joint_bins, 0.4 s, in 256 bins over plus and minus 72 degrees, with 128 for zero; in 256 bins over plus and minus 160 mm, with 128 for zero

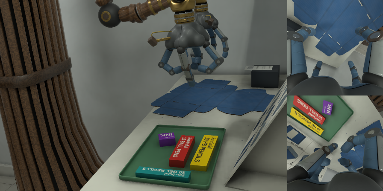R joints 44 69 -117 99 59 -67 -17, 618 -181 971, 6 -1 -100, 12 99 0, 15, tips 0 0 179, 34 0 132, 0 34 132, -35 0 132. L joints -1 5 4 103 -1 -106 71, 581 262 966, 4 1 -100, -28 -96 -2, 165, tips 0 93 179, 91 0 179, 0 -91 179, -91 0 179. Torso joints 623. Base. Camera 836 -1154 1254, -35 89 -30, 94 34 -9

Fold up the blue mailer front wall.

121 118 127 125 113 127 148 19 128 128 128 128 128 128 128 128 128 128 128 128 132 131 129 117 129 140 102 179 128 120 128 117 128 128 128 139 128 139 128 128 129 128 128 128
